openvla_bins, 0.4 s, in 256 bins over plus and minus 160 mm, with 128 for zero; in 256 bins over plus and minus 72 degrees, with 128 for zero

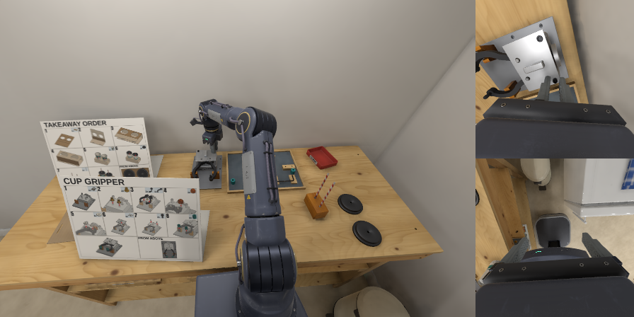R 406 369 242, 0 71 71, 11 70 -70, 110. L -116 -46 899, 0 71 71, 35 -66 66, 17. Base. Head 84 45. Camera 686, 0 -71 -71

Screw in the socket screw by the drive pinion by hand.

128 128 128 128 128 128 255 128 128 128 128 128 128 30 128 128 128 128 128
